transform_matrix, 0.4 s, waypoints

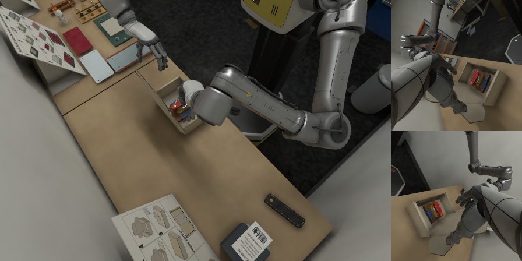R 579 -118 1038, 25 25 -93, -42 90 12, 93, tips 10 -4 134, 25 106 136, 7 106 136, -11 107 131. L 588 120 1034, 24 -26 -93, 47 87 -12, 67, tips 10 0 134, 21 -103 136, 5 -62 119, -12 -47 105. Base. Camera 774 445 1654, -21 -34 -91, -78 62 -5
right matrix: -0.870 -0.422 0.255 0.579 -0.363 0.898 0.249 -0.118 -0.334 0.124 -0.935 1.038; gripper: 0.093; thumb: 0.010 -0.004 0.134; index: 0.025 0.106 0.136; middle: 0.007 0.106 0.136; ring: -0.011 0.107 0.131
left matrix: -0.847 0.473 0.243 0.588 0.412 0.872 -0.263 0.120 -0.336 -0.122 -0.934 1.034; gripper: 0.067; thumb: 0.010 0.000 0.134; index: 0.021 -0.103 0.136; middle: 0.005 -0.062 0.119; ring: -0.012 -0.047 0.105
base: 0.000 0.000 0.000

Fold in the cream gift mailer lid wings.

right gripper: 0.094; ring: -0.011 0.106 0.131
left matrix: -0.847 0.473 0.242 0.588 0.412 0.872 -0.264 0.120 -0.336 -0.124 -0.934 1.034; gripper: 0.104; thumb: 0.008 0.010 0.133; index: 0.025 -0.112 0.135; middle: 0.007 -0.113 0.135; ring: -0.011 -0.113 0.131
